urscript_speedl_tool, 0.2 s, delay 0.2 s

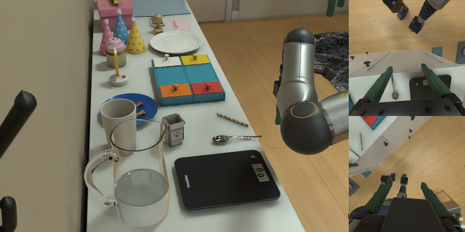R 444 406 1089, 0 100 0, 59 0 81, 80. L 270 611 798, 0 100 -5, 16 -5 -99, 80. Camera 679, -1 58 82, 100 1 0

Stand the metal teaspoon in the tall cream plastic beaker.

speedl(in_tool([0.000, 0.000, 0.000, 0.00, 0.00, 0.00]), a=5) # right
rq_move(0) # right
speedl(in_tool([-0.009, -0.069, -0.017, -0.02, -0.63, 0.00]), a=5) # left
rq_move(0) # left
